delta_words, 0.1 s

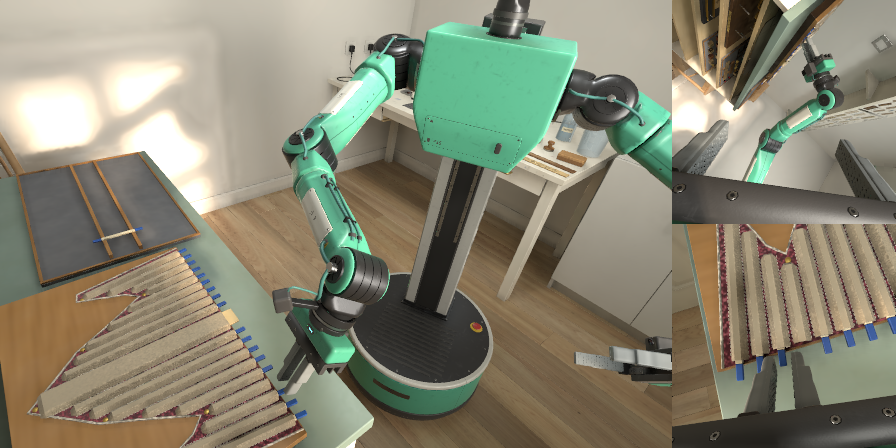R -29 560 362, -43 87 -26, -52 0 86, 16. L 466 501 391, -97 8 22, -19 -82 -54, 110. Base. Camera 628, 5 57 82, 100 -8 0

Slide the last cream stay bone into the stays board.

R left 15 up 15 away 23 tipaway 0 L right 0
